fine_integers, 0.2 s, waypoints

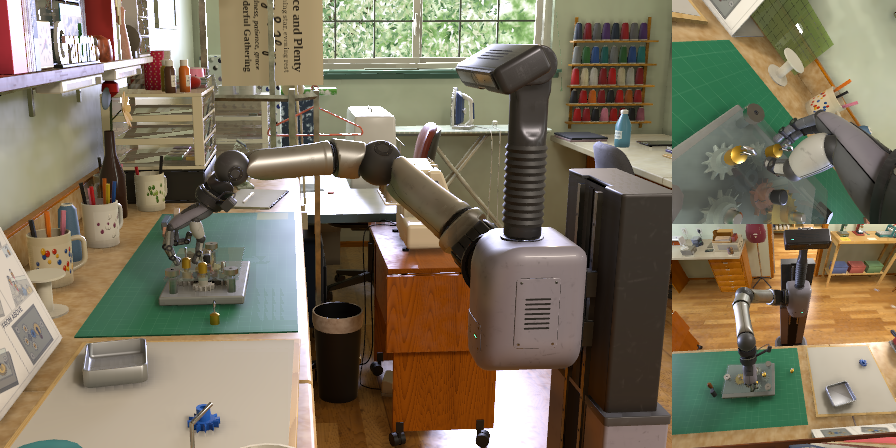R 636 -266 74, 0 0 -100, 100 0 0, 21, tips 13 22 104, 20 55 105, 5 55 105, -8 34 55. Base. Camera 428 1211 496, -6 -97 -23, -100 6 0
63632,-26628,7440,-22233,-22174,59,2080,1278,2195,10428,1996,5527,10539,540,5545,10534,-818,3381,5542,0,0,0

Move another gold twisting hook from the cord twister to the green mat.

63634,-26625,7438,-22235,-22177,57,1369,1278,2542,10428,1995,5025,10539,540,5043,10533,-820,3424,5563,8,8,2
